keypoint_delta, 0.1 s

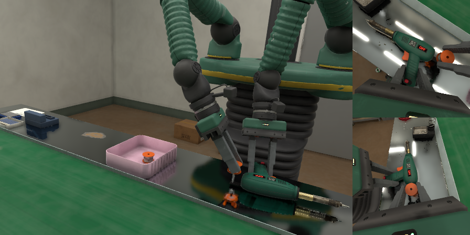R 169 314 647, 52 83 -21, -33 -3 -94, 34. L 250 354 688, -6 92 -39, -99 0 14, 38. Camera 373, 2 29 96, 100 -5 0

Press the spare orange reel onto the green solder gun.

R502500499488500467511502532 L500500500509499499490499502
